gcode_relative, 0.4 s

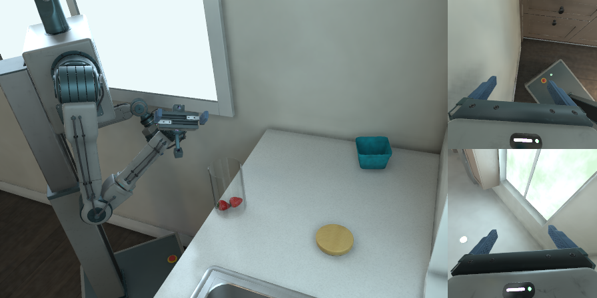R 313 -407 1279, 6 -78 62, 95 -14 -27, 110. L 308 199 811, 35 -26 -90, -67 -74 -5, 110. Camera 171 -1330 1798, 20 79 -57, 94 -33 -12

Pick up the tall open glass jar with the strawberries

T1 G91 G1 X16.7 Y27.1 Z-101.4 A16.2 B-3.5 C30.8 S110.0
T2 G91 G1 X-0.1 Y0.4 Z0.0
